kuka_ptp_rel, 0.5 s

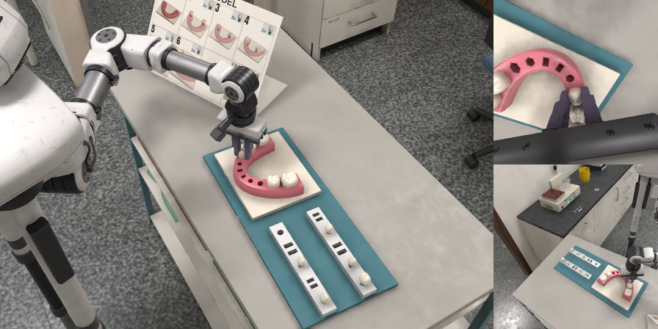R joints -43 94 83 120 84 94 83, 638 -126 70, 1 0 -100, -33 94 0, 20. Torso joints 634. Base. Camera -6 -826 1121, 45 48 -76, 72 -70 -1

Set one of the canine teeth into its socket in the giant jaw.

PTP_REL {A1 -0.14, A2 0.20, A3 -0.36, A4 0.19, A5 -0.20, A6 0.07, A7 -0.08}
GRIP(39.9)
